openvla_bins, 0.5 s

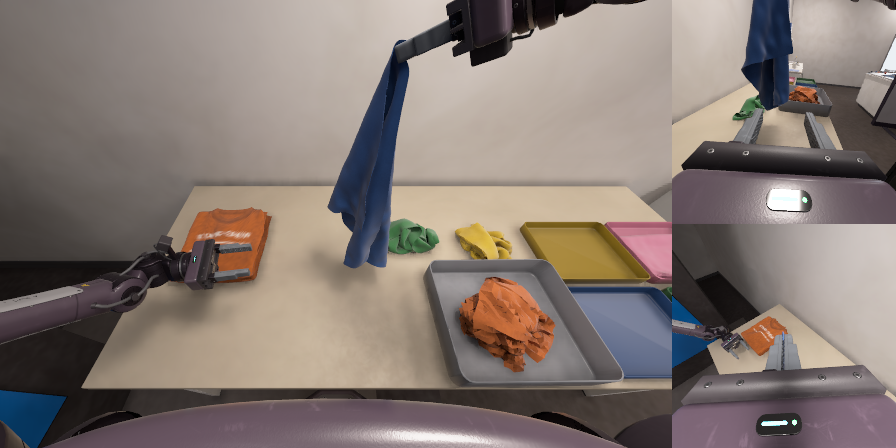R 96 -235 325, -71 -8 70, 59 -62 52, 2. L -220 86 583, 99 -10 12, 15 77 -62, 59. Base. Head 0 50. Camera 765, 0 -64 -77

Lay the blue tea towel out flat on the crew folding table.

133 123 106 128 126 126 0 131 129 129 127 140 121 138 128 128 128 128 128
